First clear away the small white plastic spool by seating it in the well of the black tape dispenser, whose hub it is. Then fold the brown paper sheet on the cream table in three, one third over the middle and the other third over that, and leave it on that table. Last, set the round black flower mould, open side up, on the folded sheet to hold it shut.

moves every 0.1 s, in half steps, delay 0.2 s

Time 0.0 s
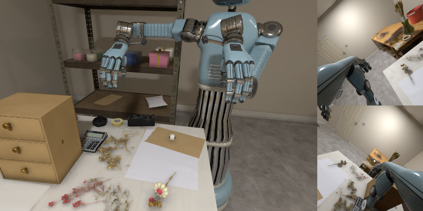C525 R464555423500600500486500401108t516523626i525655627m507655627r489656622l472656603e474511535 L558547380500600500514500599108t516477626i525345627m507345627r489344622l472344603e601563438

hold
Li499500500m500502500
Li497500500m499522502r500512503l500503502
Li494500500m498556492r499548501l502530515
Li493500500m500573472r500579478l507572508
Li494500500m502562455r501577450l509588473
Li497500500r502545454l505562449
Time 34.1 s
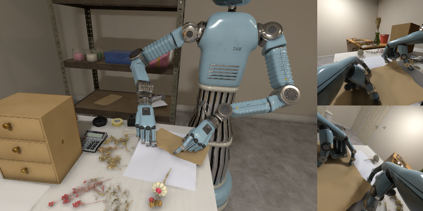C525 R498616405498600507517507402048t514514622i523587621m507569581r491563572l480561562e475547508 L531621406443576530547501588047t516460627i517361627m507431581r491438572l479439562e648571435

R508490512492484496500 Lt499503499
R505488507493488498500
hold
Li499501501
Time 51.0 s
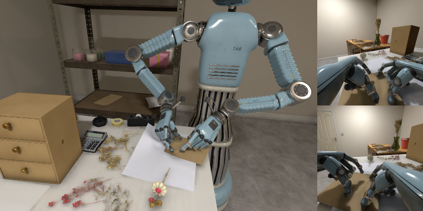C525 R526621409557577471455499411048t517539627i517638627m507569582r491563572l480561562e472542495 L537614402448581528550503586046t516460627i516363628m507431581r491438572l479439562e654563427

Rt499501500 L505490466476520481500i500499500
L504492469476520481500e486444454
L505492471476520479500
Rt498501500 L506492468476520479500
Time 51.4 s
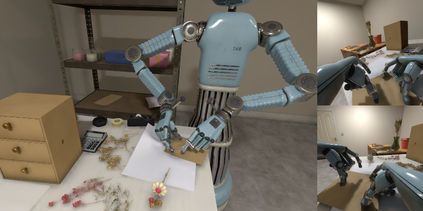C525 R526621409557577471455499411048t517539627i517638627m507569582r491563572l480561562e472542495 L539612395464592518564509577047t516460627i516362627m507431581r491438572l479439562e652552417

L507494470476520481500
Ri499500501 L505496473476520481500
L504498475476520479500
L505502477478518480500
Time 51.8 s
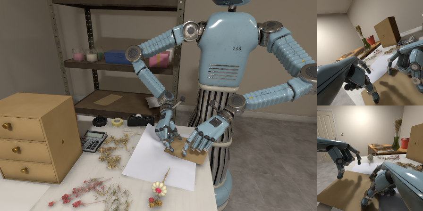C525 R526621409557577471455499411048t516540627i516638627m507569582r491563572l480561562e472542495 L541612388480598505576512564047t517460627i516362627m507431581r491438572l479439562e649542410

L505518483485512486500
R501508502502500499500 L504536488493506492500
L502528493
L501510497
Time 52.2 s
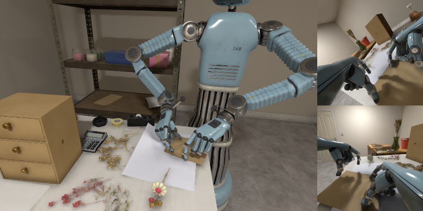C525 R526621409557576470455499411047t516540627i516638628m507569582r491563572l480561562e472542495 L543616383492600495583510555047t517460627i516362627m507431581r491438572l479439562e645539408

L500502500498500501500
hold
Ri499500500
hold
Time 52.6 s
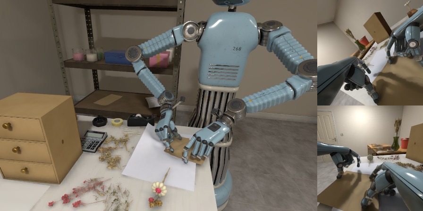C525 R526621409558576470455499411047t516540627i516638627m507569582r491563572l480561562e472542495 L543617383491599494583511555047t517460627i516362627m507431581r491438572l479439562e645540409

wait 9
Rt499500500i499499500
hold
hold
hold
hold
Rt499501500
R501508502
Ri498500501
hold
hold
hold
Ri499499501
hold
hold
hold
hold
hold
hold
Ri500499500
hold
hold
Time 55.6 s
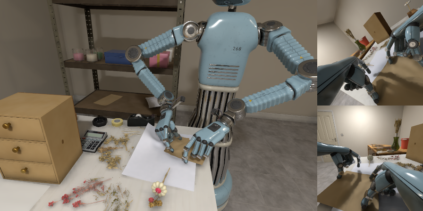C525 R526621409558576471455499411047t516540627i516638627m507569582r491563572l480561562e472542495 L543617383491599494583511555047t517460627i516362627m507431581r491438572l479439562e645540409

Ri499500500
hold
hold
hold
hold
hold
hold
hold
hold
Ri499499501
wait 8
L502504499499500504500
Ri499499500 L502510499496500508500
L504512499494500508500
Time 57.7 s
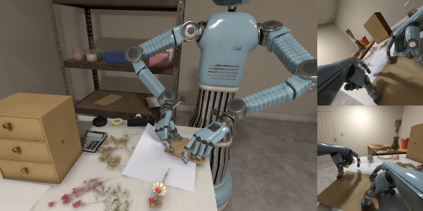C525 R526621409557576470455499411047t516540627i516638627m507569582r491563572l480561562e472542495 L543617383490599494583512555047t517460627i516362627m507431581r491438572l479439562e646541409

L503512501496500506500
L497508503497500503500
L489502506499500503500
L486502507e487502500
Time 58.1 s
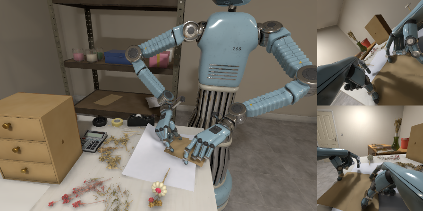C525 R526621409558576471455499411047t516540627i516638627m507569582r491563572l480561562e472542495 L542619383486599490582517554047t516460627i516362627m507431581r491438572l479439562e648547413

L486502507
L486502507
L487502506
L491502505
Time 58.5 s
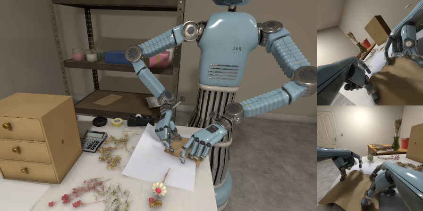C525 R526621409558576471455499411047t516540627i516638627m507569582r491563572l480561562e472542495 L540619385486598490582517554047t516460627i516362627m507431581r491438572l479439562e645547413

Ri499499501
Lt499500500
hold
Rt500501500
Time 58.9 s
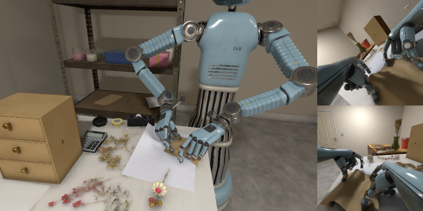C525 R526621409557576471455499411047t516540627i516638627m507569582r491563572l480561562e472542495 L539619385486599490582517554047t516460627i516362627m507431581r491438572l479439562e644547413

L501502497500496500500
L502504495501488497500
Rt499500500 L502504495503488497500t501500500
L501502496501494497500
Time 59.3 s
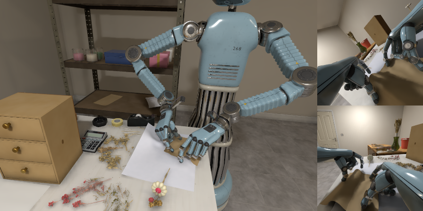C525 R526621409557576470455499411047t516540627i516638627m507569582r491563572l480561562e472542495 L539619385487599491580516558047t515460627i516362627m507431581r491438572l479439562e644548413

hold
L500502500
hold
Li506507500
Li505513502
Li505513502
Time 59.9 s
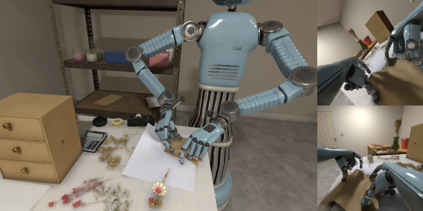C525 R526621409557576470455499411047t516539627i516638627m507569582r491563572l480561562e472542495 L539619385489599491579515560047t516460627i516362627m507431581r491438572l479439562e643547412

Li504513501
Li503513500
Li503513499
Li502513499
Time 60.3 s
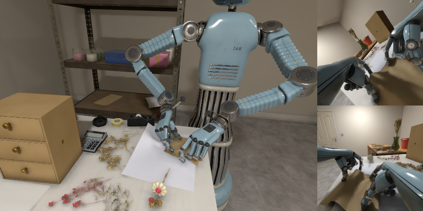C525 R526621409557576470455499411047t516539627i516638627m507569582r491563572l480561562e472542495 L539619385489599491579515560039t516460627i523378629m507431581r491438572l479439562e643547412

Li501513498
Li500513497
Li498512497
Li498512496
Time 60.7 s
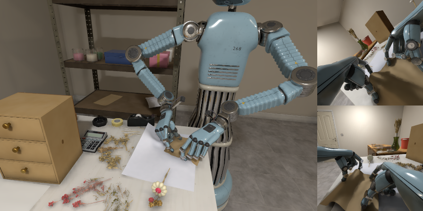C525 R526621409557576470455499411047t516539627i516638627m507569582r491563572l480561562e472542495 L539619385489599491579515560031t516460627i526395627m507431581r491438572l479439562e643547412

Li498511496
Li499509497
Rt499501500
hold
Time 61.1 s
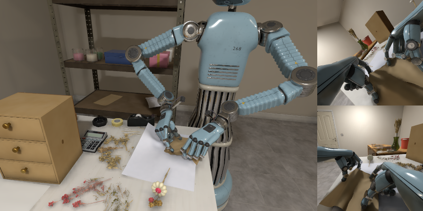C525 R526621409557576470455499411047t516539627i516638627m507569582r491563572l480561562e472542495 L539619385489599491579515560023t516460627i523410622m507431581r491438572l479439562e643547412

hold
hold
hold
Ri499500500
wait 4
L500490500
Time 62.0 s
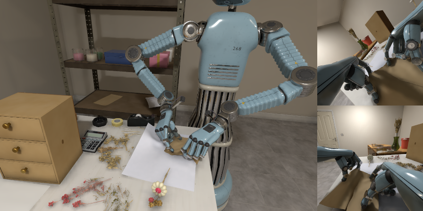C525 R526621409558576471455499411047t516540627i516638627m507569582r491563572l480561562e472542495 L539619385489599491579515560022t516460627i523412622m507431581r491438572l479439562e643547412

L502480499501502502500
L506482494503512501500
L511490490504522501500
L514494487506528500500
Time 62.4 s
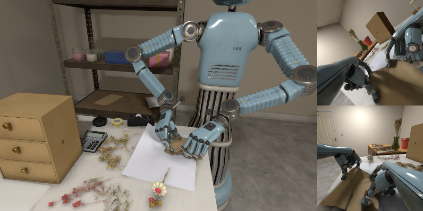C525 R526621409558576471455499411047t516540627i516638627m507569582r491563572l480561562e472542495 L539617385488599492581514557022t516460627i523412622m507431581r491438572l479439562e644545411

L515496488506530500500
L515496488508530504500
L516494486507528508500
Ri500499500 L518492485505526515500
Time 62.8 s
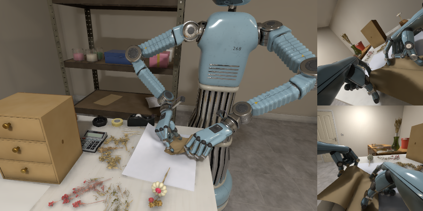C525 R526621409558576471455499411047t516540627i516638627m507569582r491563572l480561562e472542495 L542616383486599499591513538022t516460627i523412622m507431581r491438572l479439562e646537408

L519494487504522518500
Ri500499501 L513498494504514511500
hold
hold
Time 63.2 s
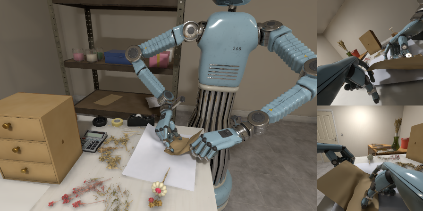C525 R526621409558576471455500411047t516540627i517638627m507569582r491563572l480561562e472542495 L546614380477597506595522524022t516460627i523413622m507431581r491438572l479439562e650539409

hold
Rt498500500i499499501
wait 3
Ri499500500
hold
hold
Rt499501500
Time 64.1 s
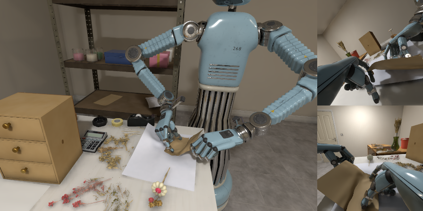C525 R526621409558576470455499411047t516540627i516638627m507569582r491563572l480561562e472542495 L545614380477597506595521524022t516460627i523413622m507431581r491438572l479439562e650539409

hold
hold
hold
hold
hold
Ri498500500
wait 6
Ri499500501
hold
hold
hold
Rt500501500
Ri500499500
hold
hold
Ri499500500
hold
hold
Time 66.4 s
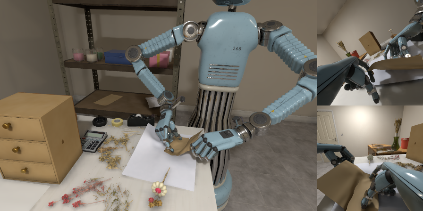C525 R526621409557576470455499411047t516540627i516638627m507569582r491563572l480561562e472542495 L545614381477597506595521524022t516460627i523413622m507431581r491438572l479439562e650539409

Rt499500500i499499501
hold
hold
hold
hold
hold
hold
hold
hold
hold
hold
Rt498501500
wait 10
Ri498500500
hold
hold
Rt499501500
hold
hold
hold
Ri500499500
Rt500500501
Rt500500501
Rt500501500
Rt499501500
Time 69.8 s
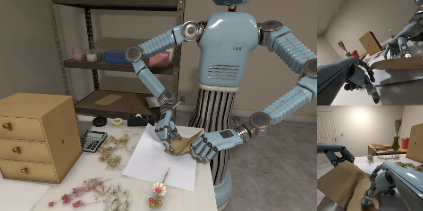C525 R526621409558576471455500411048t516539628i516638627m507569582r491563572l480561562e472542495 L545614380477597506595521524022t516460627i523413622m507431581r491438572l479439562e650539409

R501508502t500500499i500496501r500500499
Rt500502500i500493501m500499496r500500496l500500497
Rr500499496l501500496
Rm500499496r500499496
Rm500499496r500500496l501500497
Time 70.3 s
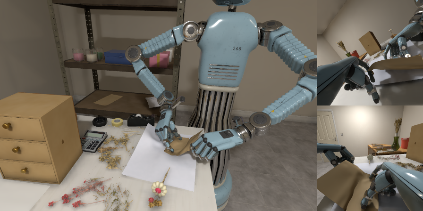C525 R526621409558576471455499411046t517539627i517636627m507569579r491563569l479561560e472542495 L545614380477597506595521524022t516460627i523413622m507431581r491438572l479439562e650539409

Ri499497500m500499496l500500497
Rt499501500m500500497r499501498l500500499
Rm500500499
Rm500500501r499501501l501500502
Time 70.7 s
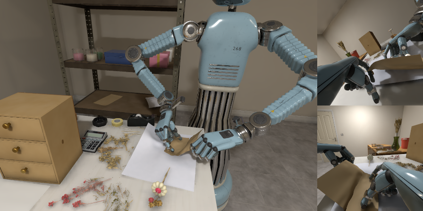C525 R526621409558576471455499411045t517540627i517635627m507568576r491562566l479561557e472542495 L545614380477597506595521524022t516460627i523413622m507431581r491438572l479439562e650539409

Rm500500502r500501502l501500502
Rm500500502l501500503
Rm500500502
Ri499498501r500500501
Rm500500502 L500500500501498502500t500484500i499485504
Rl501500501 L500496500506488506500t500496500i494455506
L499492503515476512500t500503500i494453505
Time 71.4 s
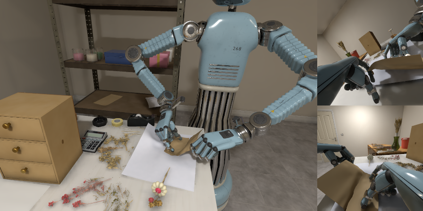C525 R526621409558576471455499411046t517540627i517635627m507569578r491563569l479561560e472542495 L545614380476597506594522524020t517458628i523410623m507431581r491438572l479439562e650539409

Rr499500501 L499490504518472515500i494465501
Rm500500501 L499490504518470515500
L499492504518470515500
L499492504518472515500
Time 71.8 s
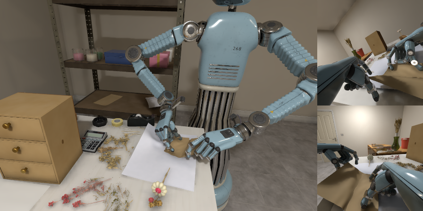C525 R526621409558576471455499411046t517540627i517635627m507569578r491563570l479561561e472542495 L545612381467594511587526542045t517459628i517364628m507431582r491438572l479439562e656547415

L500494506517472513500
L500494506519472512500
L498494507522472509500e507536532
L496494506523472507500
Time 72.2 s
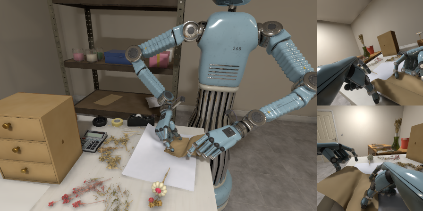C525 R526621409558576471455499411046t517540627i517635627m507569579r490563570l479561561e472542495 L544610383455588515573526563047t516461628i517362628m507431582r491438572l479439562e659558423

L494492508525474506500
L493492511525474504500
L489492510522476503500e488518515
L483490512517480500500
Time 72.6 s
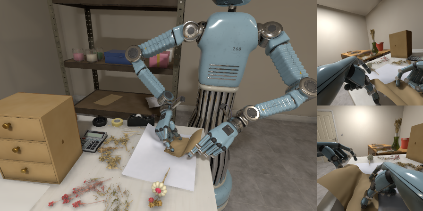C525 R526621409557576471455499411046t517540627i517635627m507569579r490563570l479561561e472542495 L543608385446581521554515583047t516461628i517362628m507431582r491438572l479439562e659563428

L474486515509486497500
L468486517504490494500
L464486519502494493500
L464486519499496492500
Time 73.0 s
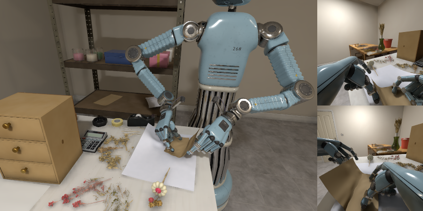C525 R526621409557576470455499411046t517540627i517635627m507569579r490563570l479561561e472542495 L538606388444580522545507589047t516461628i517362628m507431582r491438572l479439562e653566430

L462490518496498489500
L460496518494500487500e452498491
L462502518494500489500e455498492
L465508516495500491500
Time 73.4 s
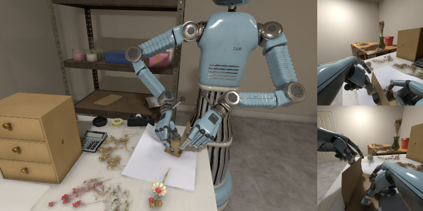C525 R526621409557576470455499411046t517540627i517635627m507569579r490563570l479561561e472542495 L529604392450585519543505590047t517461628i517362628m507431582r491438572l479439562e644567428

L467512516497500492500
L472514512498500494500
L484510508499500496500
hold
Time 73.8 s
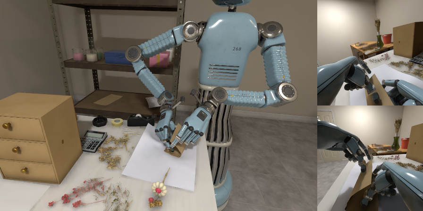C525 R526621409557576470455499411046t517540627i517635627m507569579r490563570l479561561e472542495 L523606395455588517543505590047t517461628i517362628m507431582r491438572l479439562e635568429

hold
hold
hold
hold
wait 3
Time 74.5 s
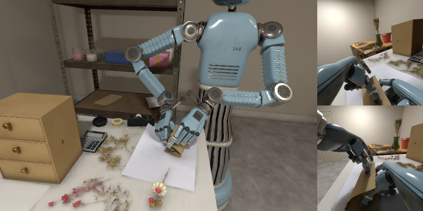C525 R526621409557576470455499411046t517540627i517635627m507569579r490563570l479561561e472542495 L522607395456588517543504590047t517461628i517362628m507431582r491438572l479439562e635568429

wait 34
L504510501
L510520503
L512526504
L510526505
L510526505
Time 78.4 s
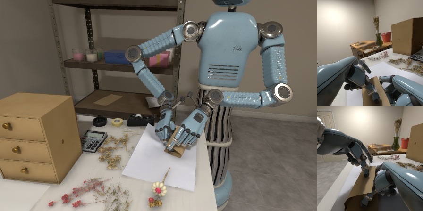C525 R526621409557576470455499411046t517540627i517635627m507569579r490563570l479561561e472542495 L524611396456588517543504590047t517461628i517362628m507431582r491438572l479439562e636569431

L510522503
L505514502
hold
hold
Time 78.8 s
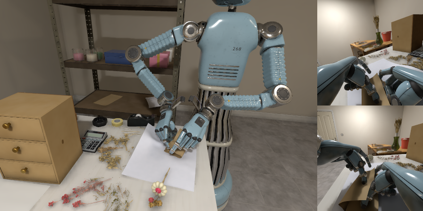C525 R526621409557576470455499411046t517540627i517635627m507569579r490563570l479561561e472542495 L525615397456588517543504590047t517461628i517362628m507431582r491438572l479439562e637571433

hold
R496498506 L500502500
R486486509 L498506501
R472470516i500499500 L496510501e496498499
R457458521 L495510504
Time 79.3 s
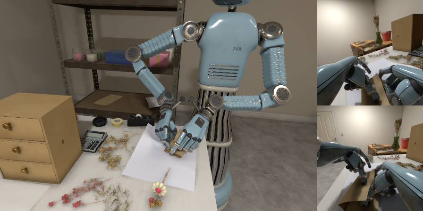C525 R525621410557577471455500411045t517540627i516634627m507569579r490563570l479561561e471540495 L525615397456588517543504590047t517461628i517362628m507431582r491438572l479439562e637571434

R450454526 L493512505
R450458528 L491516505
R464470519t500499500i500505500m500500502r500500502l501500502 L491514505
R482484508 L493510505
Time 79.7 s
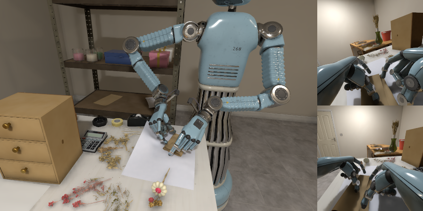C525 R514611415557577471455500411045t516540627i516633627m507569579r490563570l479561561e467526501 L523618398456588517543504590047t517461628i517362628m507431582r491438572l479439562e635572434

R494494502m500500502 L497508503
hold
Rm500500501
R500500500
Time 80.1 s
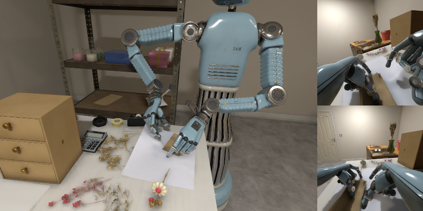C525 R512609417557577471455500411048t516539627i516638627m507569581r490563572l479561563e467523502 L522620398456588517543504590047t517461628i517362628m507431582r491438572l479439562e634572435

Lt499500500
hold
hold
Lt500500499
hold
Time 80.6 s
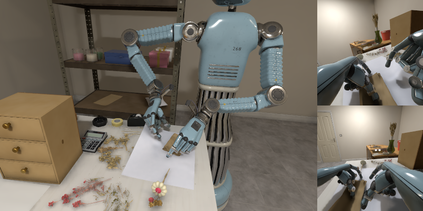C525 R512609417557577471455500411048t516539627i516638627m507569581r490563572l479561563e467523502 L522620399456588517543504590047t516461628i517362628m507431582r491438572l479439562e634572435

R504502499
R522512490
R539524484
R544528481
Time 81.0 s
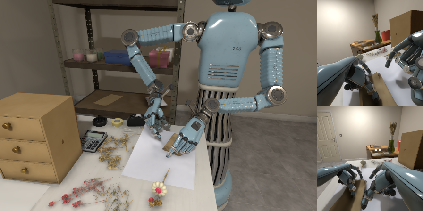C525 R515611415558577471455500411048t516539627i516638627m507569581r490563572l479561563e467525501 L522620399456588517543504590046t516459627i517362628m507431581r491438572l479439562e634572435

R541530484
R528530488 Lt500503499
R514530493
R508530497e509524490
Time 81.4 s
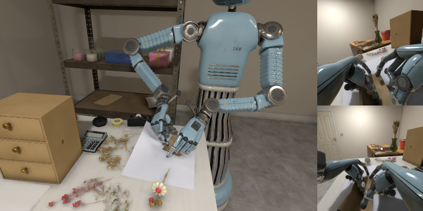C525 R522618412557577471455500411048t516539627i516638627m507569581r490563572l479561563e470536498 L522620399456588517543504590046t516459627i517362628m507431581r491438572l479439562e634572435

R504526501 L502494499t500502500
R502514499 L504480499t500501500
L511466501
Rt499501500 L525472510500502494500
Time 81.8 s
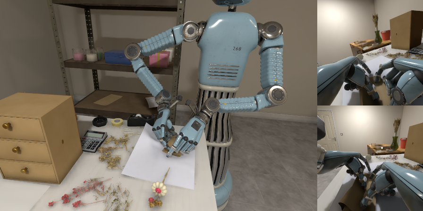C525 R522621412557576471455500411048t517539627i517638627m507569581r490563572l479561563e471539496 L523618398456588517543504590047t516461627i517362628m507431581r491438572l479439562e634572435

L538486523498502488500e529492486
L543496532499502485500
L542506530499502485500
Ri499500500 L532518519501502491500
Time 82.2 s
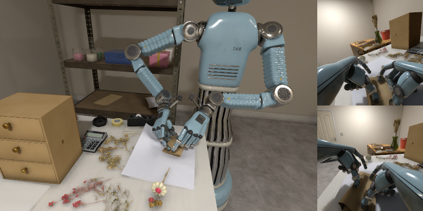C525 R523621412557577471455500411048t517539627i517638627m507569581r490563572l479561563e471539496 L530614403462591516544502590047t516461627i517362628m507431581r491438572l479439562e640571433

L523526507501502496500
L516526499
L513524495
Rt498501500 L513522494t499500500
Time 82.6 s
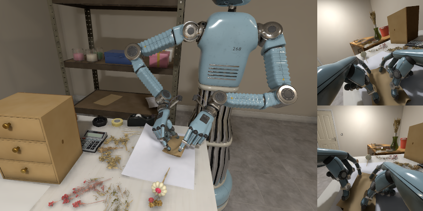C525 R523621412557577471455500411048t517539627i516638627m507569581r490563572l479561563e471539496 L536618405466593516545501589047t517460627i517362628m507431581r491438572l479439562e645572434

L513520494i499500499
Ri499499501 L507512495
hold
hold
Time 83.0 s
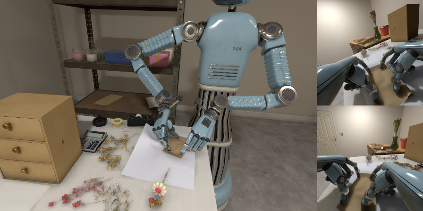C525 R523621412558576471455500411048t516540627i516638627m507569581r490563572l479561563e471540496 L537621404466593517545501589047t518461627i517362627m507431581r491438572l479439562e646572435

Lt497500499
Lt497500500
hold
Li499501501
Rt498501500i498500500 Lt496500500
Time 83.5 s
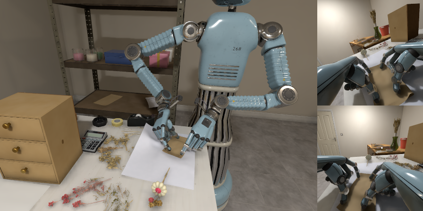C525 R523621412557576471455499411048t516540627i516638628m507569581r490563572l479561563e471540496 L537621404466593517545500589047t517460627i517361627m507431581r491438572l479439562e646572435

Lt496500499i498501501
R499504503
R491486505
R481462511i499499500
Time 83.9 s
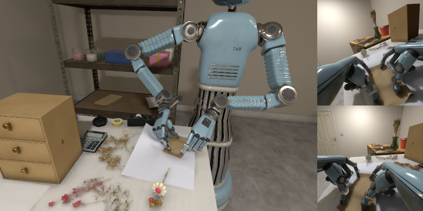C525 R523621412557576471455499411047t516540627i516639628m507569581r490563572l479561563e471540496 L537621404466592517545501589047t516461627i516362627m507431581r491438572l479439562e646572435

R470440517505500507500t500501500 L509490495
R464430523507500514500t501500500i501500500 L514468493e514482480
R458424531510500524500 L522448484500502500500t500501500i501500500
R450422539514500529500t501499500 L535444473499504498500t501501500
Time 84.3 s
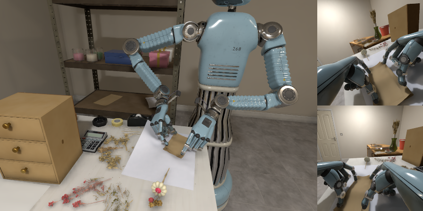C525 R518612415555579473455500411047t515540627i515638627m507569581r490563572l479561563e467526498 L538619404466593517545500589046t514460627i515362628m507431581r491438572l479439562e648570433

R434434542516500528500i501500500 L549448460497506497500t502501500
R421452540514500527500 L560456447494506496500
R412472539512500523500 L566458441494508494500e562438464
R405488537511500519500 L566460441495508493500e562432466
